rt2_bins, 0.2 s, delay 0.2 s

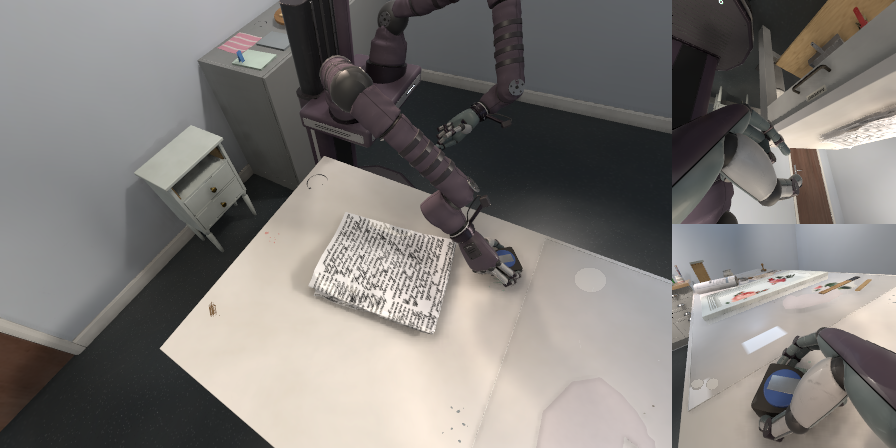R 733 -450 921, 54 46 -70, 64 -77 0, 70, tips 15 -1 140, 24 83 141, 6 85 140, -9 32 70, -22 32 63. L 430 -183 1013, -31 -92 23, 42 9 90, 16, tips 15 -19 139, 15 -65 141, 6 -35 80, -9 -32 70, -22 -32 62. Camera 664 -994 1754, -40 42 -81, 83 54 -13

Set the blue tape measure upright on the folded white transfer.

0 128 128 128 128 128 128 138 128 131 127 128 126 127 128 126 127 128 128 127 128 129 127 128 128 128 128 128 128 219 128 128 128 128 128 128 128 128 128 128 128 128 128 128 128
